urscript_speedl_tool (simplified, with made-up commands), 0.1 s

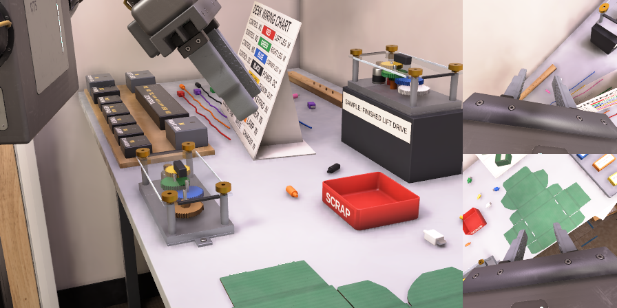R 7 146 551, 57 82 -5, -9 0 -100, 50. L 157 66 1548, 67 72 19, -44 59 -68, 50. Base. Camera 1272, -1 35 94, 100 3 0

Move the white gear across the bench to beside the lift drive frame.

right: speedl(in_tool([0.000, 0.000, 0.000, 0.00, 0.00, 0.00]), a=5)
right: rq_move(138)
left: speedl(in_tool([-0.177, -0.086, -0.003, 0.04, -0.32, -0.25]), a=5)
left: rq_move(139)
set_base([0.000, 0.000, 0.00])
